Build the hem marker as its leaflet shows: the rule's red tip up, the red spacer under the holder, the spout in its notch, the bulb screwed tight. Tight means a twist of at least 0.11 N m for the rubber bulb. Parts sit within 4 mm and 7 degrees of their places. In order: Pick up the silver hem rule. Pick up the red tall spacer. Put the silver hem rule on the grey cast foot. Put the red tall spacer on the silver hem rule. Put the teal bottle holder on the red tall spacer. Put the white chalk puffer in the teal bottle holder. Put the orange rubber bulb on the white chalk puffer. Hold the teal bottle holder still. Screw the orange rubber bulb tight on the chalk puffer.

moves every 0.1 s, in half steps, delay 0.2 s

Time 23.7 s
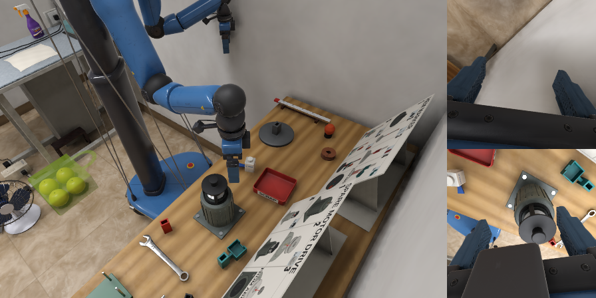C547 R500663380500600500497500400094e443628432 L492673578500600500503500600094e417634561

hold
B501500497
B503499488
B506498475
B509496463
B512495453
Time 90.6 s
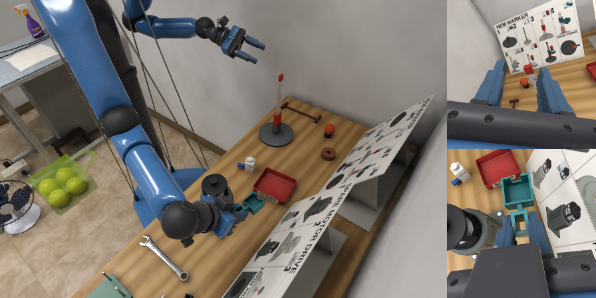C547 R505672351552571548568500426021e428622388 L525631481583524450446555436045e402617541

R545458565
R539460571502498500500
R536462576502496500500
R536460578
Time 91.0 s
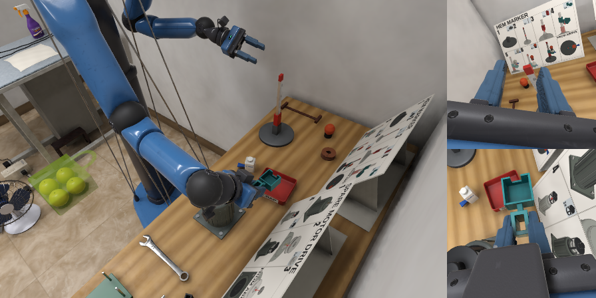C547 R517664365551571548569500427021e431624394 L525631480583524450446555436045e402617541

R534458578502496498500
R532460576
R532460572500498498500
R532462574500496500500
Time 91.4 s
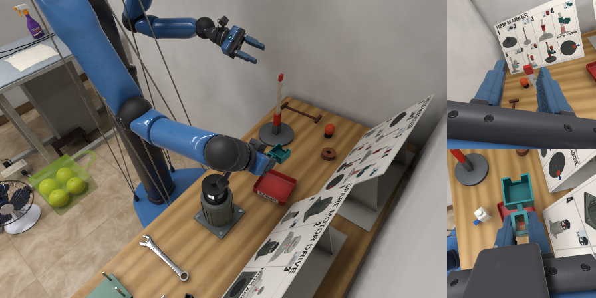C547 R525655382550571550571500429021e433626401 L525631480583524450446555436045e402617541

R530464578
R517468580502496498500
R505474583
R495476588500496498500
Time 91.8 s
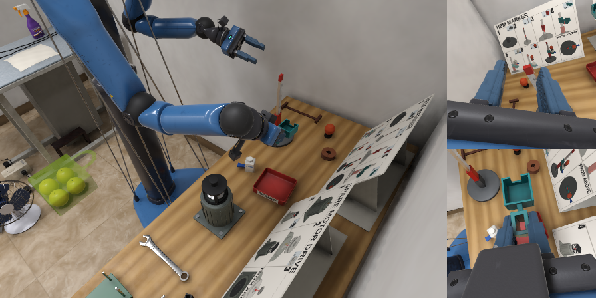C547 R532647399548571551572501431021e436626406 L525631480583524450446555436045e402617541

R486478591500494498500
R488478589502494498500
R493480586
R493480584502496500500
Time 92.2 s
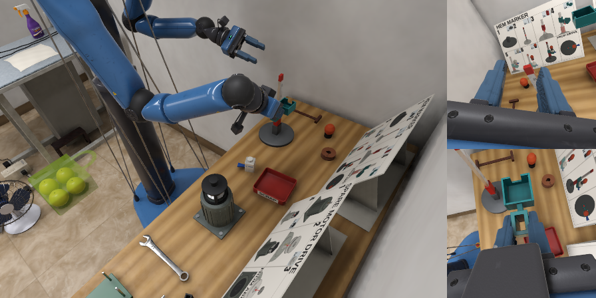C547 R532642418548571552574500433021e433628413 L525631480583524450446555436045e402617541

R493480584502494500500
R499482584
R505488585500496498500
R519492583
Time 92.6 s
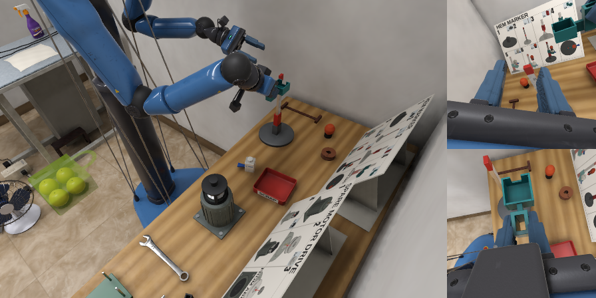C547 R531638438546570554576500436021e432629419 L525631480583524450446555436045e402617541

R534496580
R542500581
R540502579
R529500564
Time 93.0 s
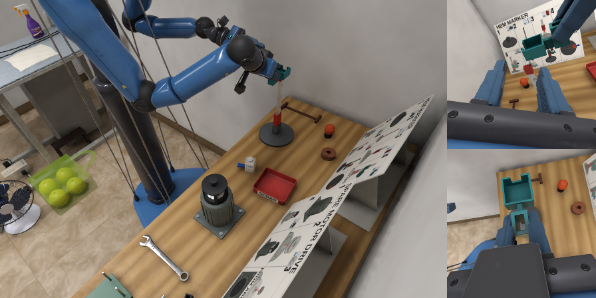C547 R535637456545570555578500437021e436628424 L525631480583524450446555436045e402617541

R519498544
R513496528
R509498513
R504496504
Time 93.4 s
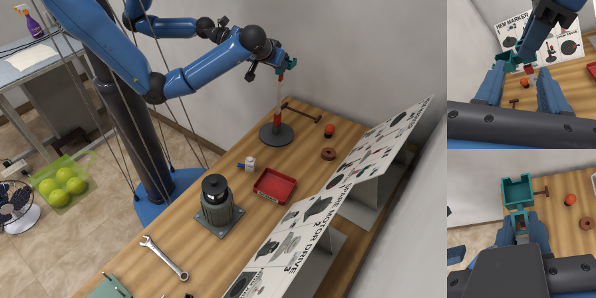C547 R543637471545570555578500437021e442625429 L525631481583524450446555436045e402617541

hold
hold
hold
R498502500
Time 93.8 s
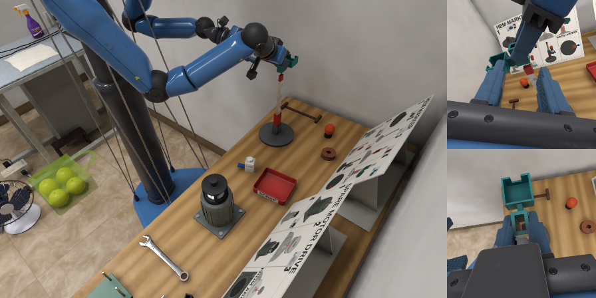C547 R544637473545570555578500437021e443624430 L525631480583524450446555436045e402617541

R498506500500502500500
R498508500
R500506500502502498500
R500504500
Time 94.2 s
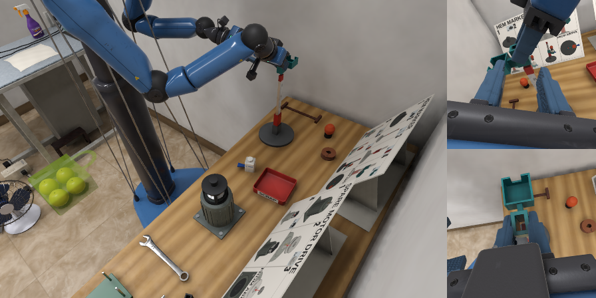C547 R544638473545570555577500436021e443624430 L525631480583524450446555436045e402617541

R498502498500502498500
R498502498
R500500500
R500500500
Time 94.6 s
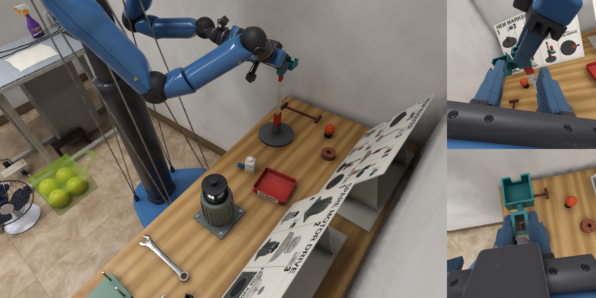C547 R544640472547570554576499435021e442625430 L525631480583524450446555436045e402617541

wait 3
R498500500
hold
R498502500
R498502498
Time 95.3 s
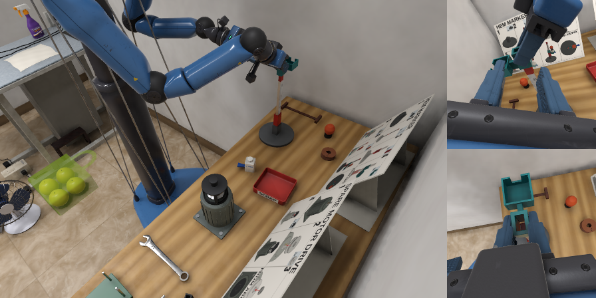C547 R544640472547570554576499435021e441625430 L525631480583524450446555436045e402617541

R498502498
hold
R500502500
R500502502
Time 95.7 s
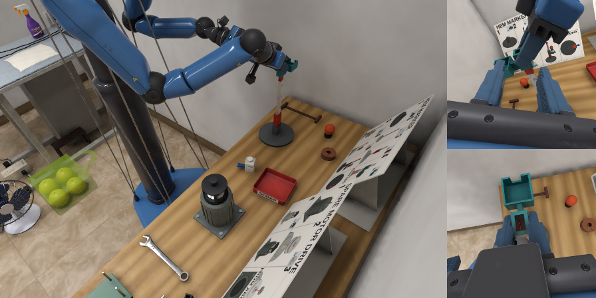C547 R544641472547570554576499435021e441625430 L525631480583524450446555436045e402617541

R498500502
hold
hold
hold
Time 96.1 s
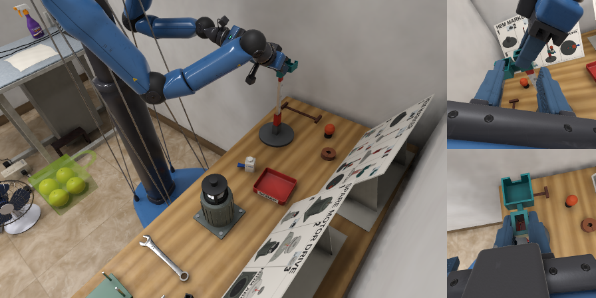C547 R544642472547570554576499435021e441626430 L525631480583524450446555436045e402617541

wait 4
R500500500
R500506500
R500510498
R500514498
R500520498
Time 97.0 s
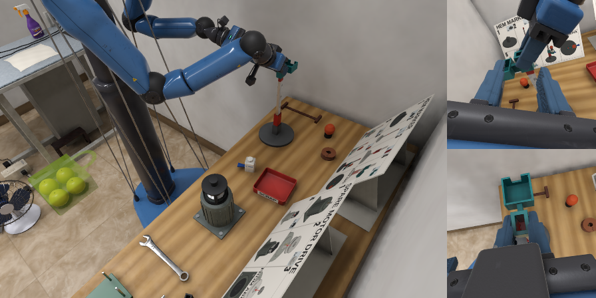C547 R544643472547570554576499435021e440626430 L525631480583524450446555436045e402617541

R500524498
R500528498
R500532498
R500538498
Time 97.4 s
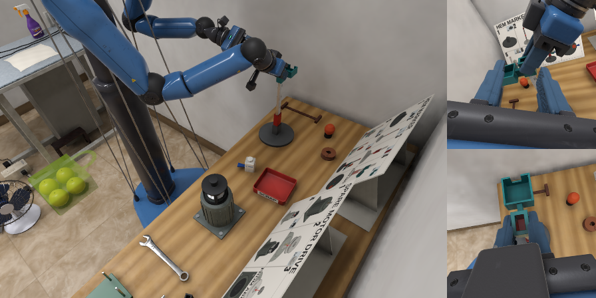C547 R544648472547570554576499435021e440626429 L525631480583524450446555436045e402617541

R500542498
R500544500
R500544500
R500542500500500500500
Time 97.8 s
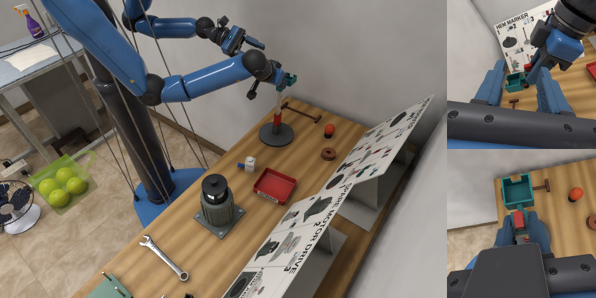C547 R545657472547570554576499435021e438627429 L525631480583524450446555436045e402617541

R500542500
R500542500
R498544500
R496542500
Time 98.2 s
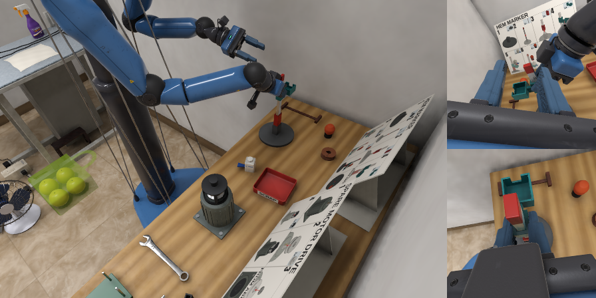C547 R545668472547570554576499435021e438627429 L525631480583524450446555436045e402617541

R496542502
R498538502
R498532500
R498526500
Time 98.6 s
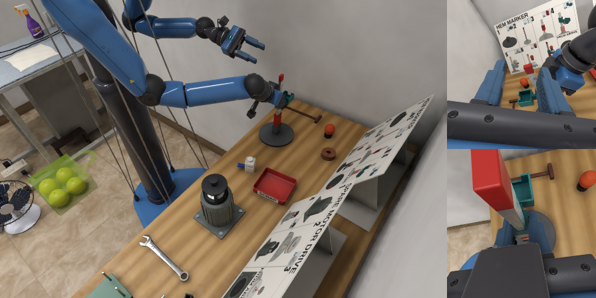C547 R544678472547570554576499435021e438627429 L525631480583524450446555436045e402617541

R500520500
R500514500
R498510500
R498506500
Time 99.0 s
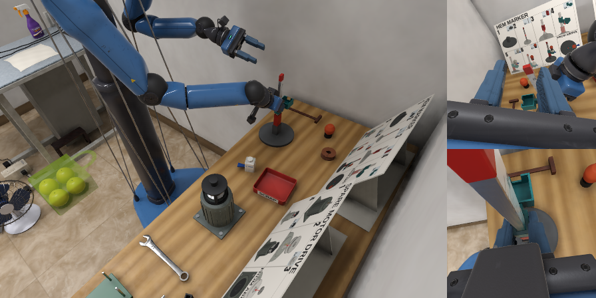C547 R544684472547570554576499435021e439626429 L525631480583524450446555436045e402617541

R500504500
hold
hold
R500502498
hold
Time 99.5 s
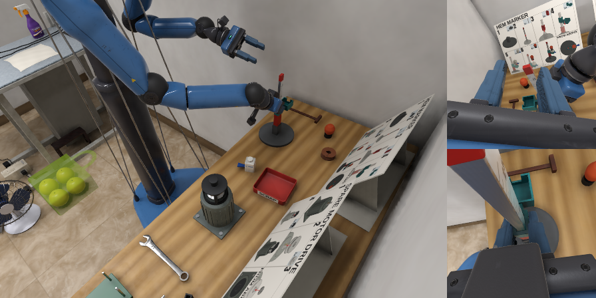C547 R544685472547570554576499435021e439626429 L525631480583524450446555436045e402617541

L500500500
hold
hold
R500504500498500500524
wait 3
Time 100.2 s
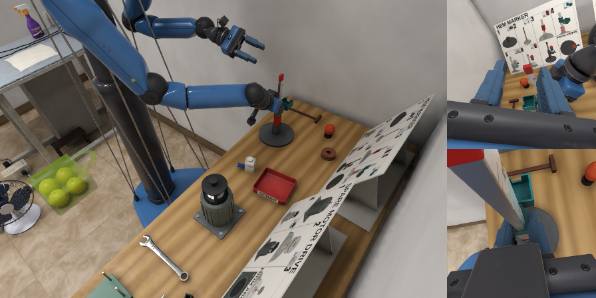C547 R544685472547570554576499435021e440626429 L525631481583524450446555436045e402617541

hold
hold
hold
hold
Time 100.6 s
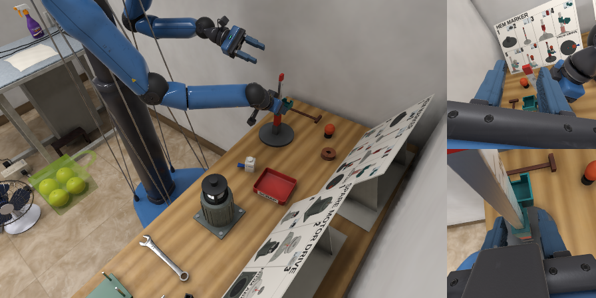C547 R544686472547570554576499435045e440626430 L525631480583524450446555436045e402617541

R491488489
R480474478 L500502498
R466464464 L499510492506504501500
R455458455 L500522482512510499500
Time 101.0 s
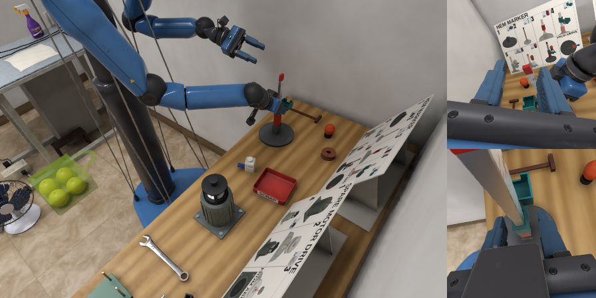C547 R543684470547570554576499435045e438627429 L525631481583524450446555436045e402617541

R445464448500504500500 L503540472520514500500
R440472443 L508552467526518501500
R438478445502504502500 L506554464528520501500
R435482447502506502500 L502554464526520501503
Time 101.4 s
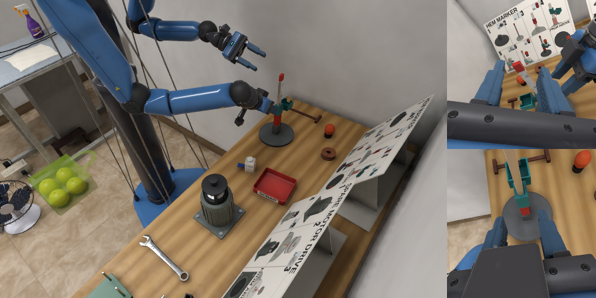C547 R532676460548570553575499434045e426631426 L525638476579530447441562448045e406619542

R435482447500506500500 L502554466526520499500
R438480445500504500500 L499552468528522499500
R438480445500504500500 L497550468528522499500
R438480445500506500500 L497548468526520499500
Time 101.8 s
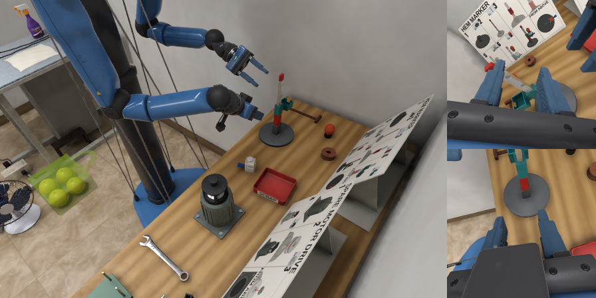C547 R518671448550570551572499431045e410634424 L526650468571541442436571472046e414623541

R438480443 L498548466526522499500
R440480443500504502500 L499546468526522499500
R438482443500506502500 L497544470526522499500
R436484443500506500500 L495542469524522499500
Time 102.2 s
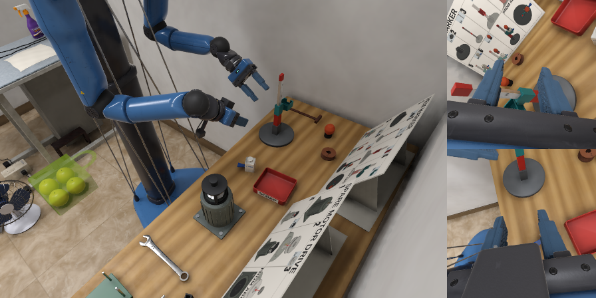C547 R503666435551570549570499428045e397634426 L525661460561552441434575499048e422627540

R436484443500504500500 L495540471524522499500
R436482443500504502500 L495538473524522499503
R436482445500506502500 L495536473525524497500
R437484451 L493536473525524497500
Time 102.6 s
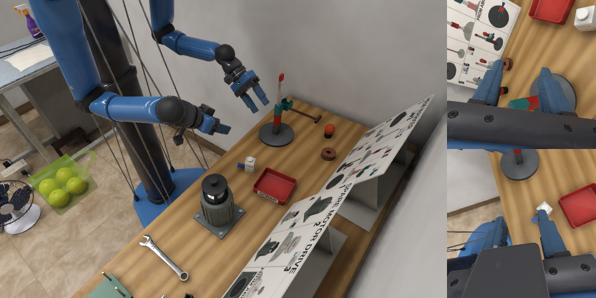C547 R489662423553570547567500425045e388633431 L524671453552563442438574524048e430630537

R450488460500504500500 L491536473526524497500
R467490468 L491536473525524497500
R484496482 L493534473524522499500
L493530475524522499500
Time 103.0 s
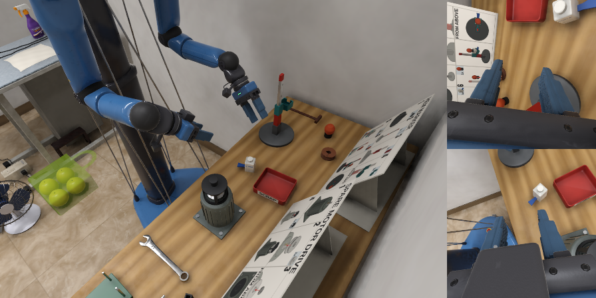C547 R476658413555570545564500423045e386631439 L523679447544572447447569549051e437632533

L491528475523524496500
R500500500 L488526477523526496503
L488524477524524499500
L490522479525524497500
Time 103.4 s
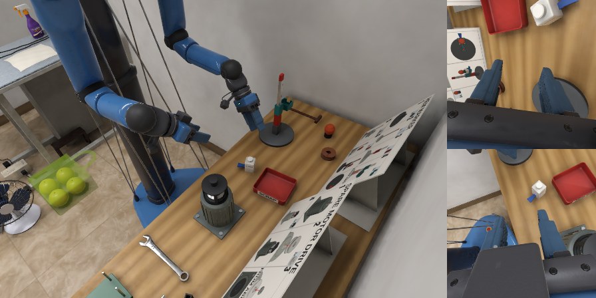C547 R475658412555571545564500423045e387631440 L521686442537580453460559570051e444633528

L490520479523524496500
L490520479522524498500
L492518479522526498500
L490514479523526496500
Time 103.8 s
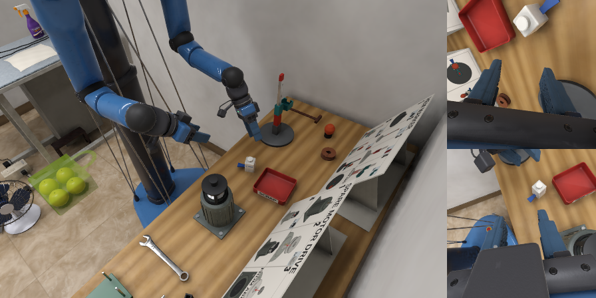C547 R475658412555571545564500423045e387631440 L518691437531587462476546585054e450634522

L488514479523524496500
L488512481522524498503
L488510481524524499500
L488508481525526497500
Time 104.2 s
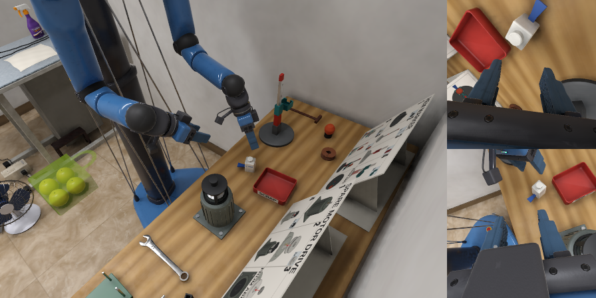C547 R475658412554571545564500423045e387631440 L516695432527592472495530595054e455634515

L486506480522526498500
L486504482522524498500
L488508483520522498500
L488514483518520498500
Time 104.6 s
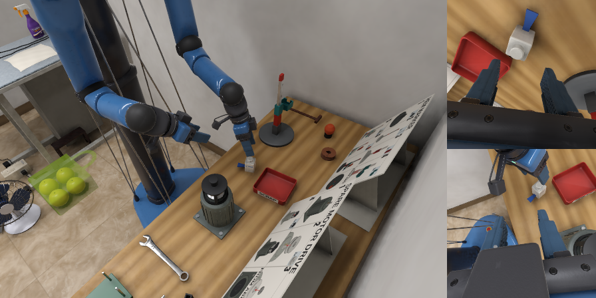C547 R475658412554571545564500423045e387631440 L513697428525596484514513598057e459633507

L493522491512514499500
L496528498506506501500
L498518500
L500504500
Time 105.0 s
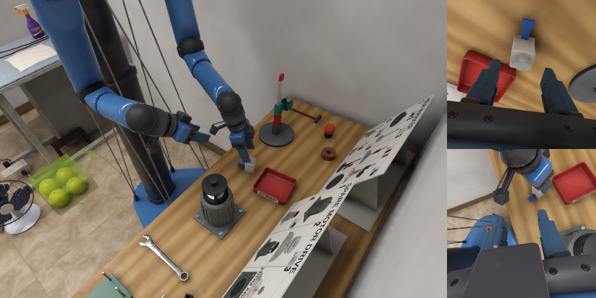C547 R475658411555571545564500423045e387631440 L511701425525597492527501596057e461631501

hold
hold
L502516498
L504530496500500500497
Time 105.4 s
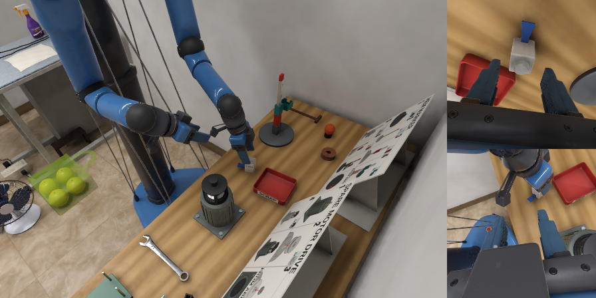C547 R475658412554571545564500423045e387631440 L511703425525597493527500596057e462631500

L506532497
L508530499
L506524499
L504516500
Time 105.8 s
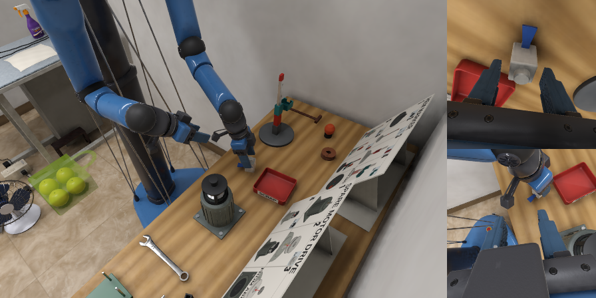C547 R475658411555571545564500423045e387631440 L512709425525597493527500596054e463630498

L502508500
hold
hold
L500498500500500500460
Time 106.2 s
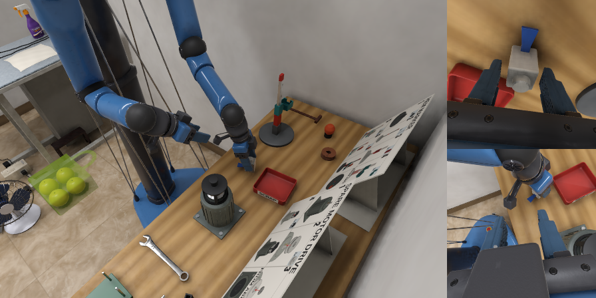C547 R475658412555571545564500423045e387631440 L513712425525597493527500596054e464630496

L500500500500500500460
L500500500500500500460
hold
L498498500500500500460
L498500500500500500464
L500500500
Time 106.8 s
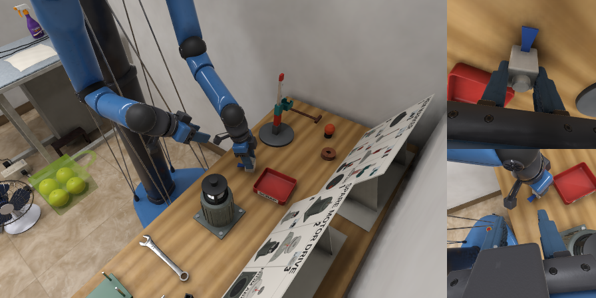C547 R475658412554571545564500423045e387631440 L513712425525597493527500596036e464630496

hold
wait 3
L500480502500502500500
L499460506500504500500
L497452526500512500500
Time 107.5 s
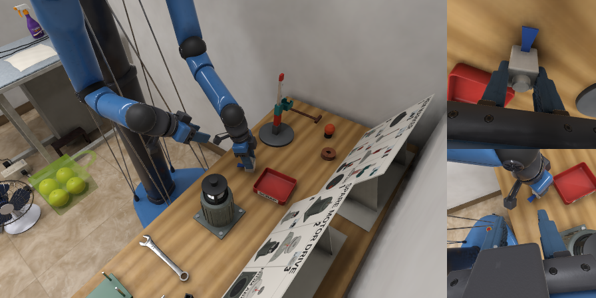C547 R475658411554571545564500423045e387631440 L513710425525597492527501596035e464630497

L497456550500522500500
L497466566500528500500
L498476574500532500500
L498478576500534500500
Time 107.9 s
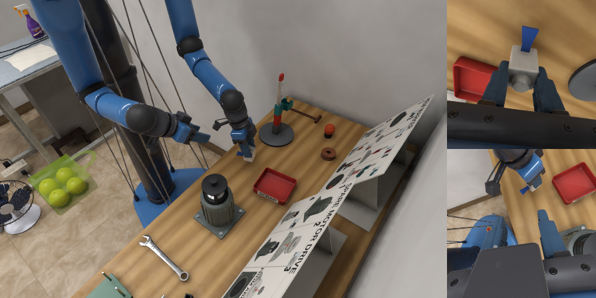C547 R475658411555571545564500423045e387631440 L512702432523597489539501592035e460632505

L498476576500534498500
L496474574502534498500
L496474574502536500500
L496474574500534500500
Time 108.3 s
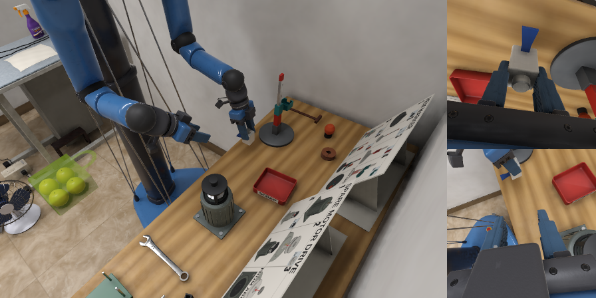C547 R475658412554571545564500423045e387631440 L512696449520596483562501579035e452634520

L498476572500534500500
L505478565502534500500
L514480556502534500500
L519480546500536498500
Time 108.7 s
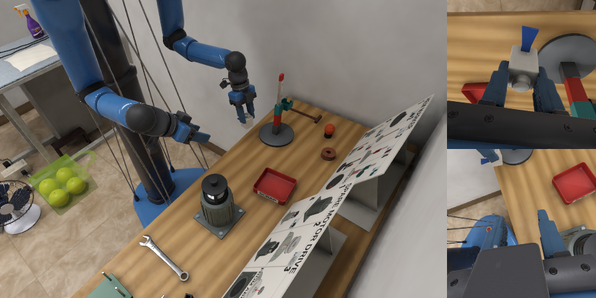C547 R475658412555571545564500423045e387631440 L512691466515597478580501559035e442633528

L522478539500536498500
L522478535502534500500
L520480534502534500500
L520480534500534500500
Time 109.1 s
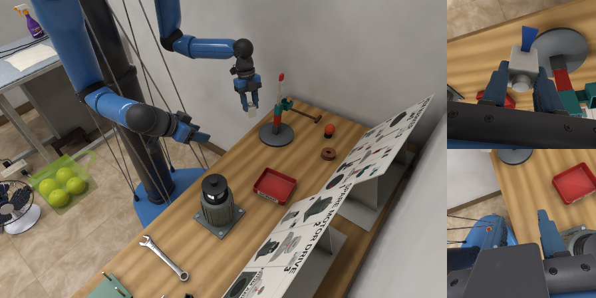C547 R475658412555571545564500423045e387631440 L516686476509596475593501536035e440633527

L522478535500534500500
L524478537502536500500
L526480537502536500500
L526480535500534500500
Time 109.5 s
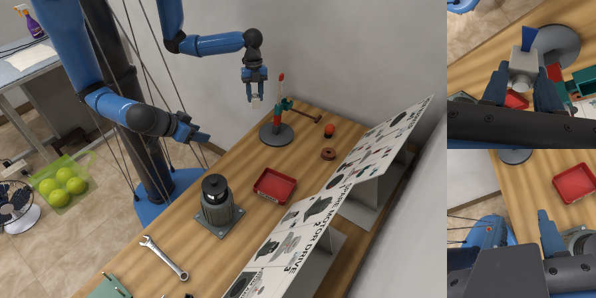C547 R475658412555571545564500423045e387631440 L521681483502596474600501509035e444634523

L529480531500534500500
L534480522502534498500
L541482512502534498500
L546482507502534500500
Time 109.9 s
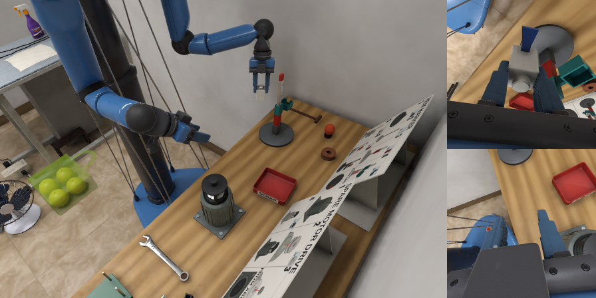C547 R475658412555571545564500423045e387631440 L528677491495596474598501482035e452634520

L546482503502532500500
L536486502502526498500
L526490503502520498500
L512494501
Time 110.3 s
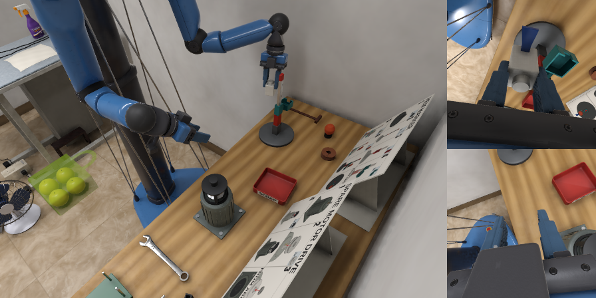C547 R475658412554571545564500423045e387631440 L539673492489597478590501456035e468633518

L502496500500502500500
hold
hold
L507500493498504500500
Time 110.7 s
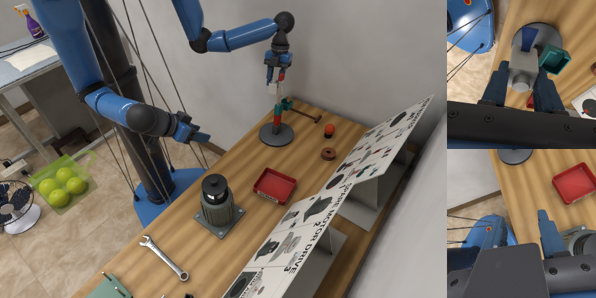C547 R475658412555571545564500423045e387631440 L540672492488597479588501452035e470632517

L516502486498510502500
L527504477498516502500
L531506471496520502500
L533506469496518504500
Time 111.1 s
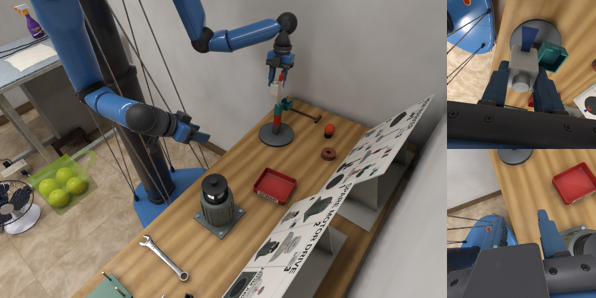C547 R475658412555571545564500423045e387631440 L543673490486597479585501447035e472632517

L531506471496516502500
L525508475498510500500
L516510482498504500500
L507506491
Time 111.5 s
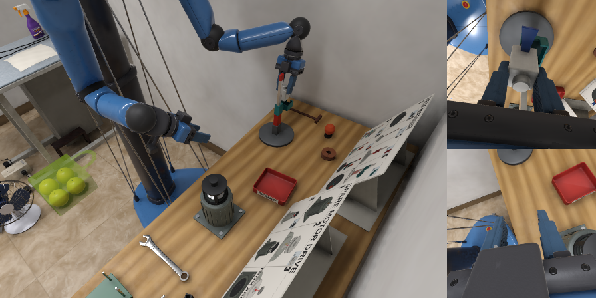C547 R475658412554571545564500423045e387631440 L550675483481596478577501436035e482628514

L502502496
L500500500
hold
hold
